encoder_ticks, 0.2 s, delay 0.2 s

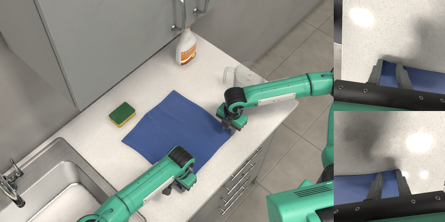R joints 87 66 -98 116 -96 81 -43, 501 -335 15, 1 0 -100, -100 -7 -1, 28. L joints 93 14 -104 105 -91 77 5, 480 -31 15, 0 0 -100, 100 7 0, 29. Torso joints 645. Camera 97 382 1378, 40 -38 -84, -72 -70 -3
3043,2795,931,3373,953,2967,1564,28,3102,2211,869,3246,1013,2925,2103,29,645

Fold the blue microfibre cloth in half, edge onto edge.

3040,2789,932,3361,954,2964,1558,11,3101,2209,868,3234,1016,2928,2093,11,645
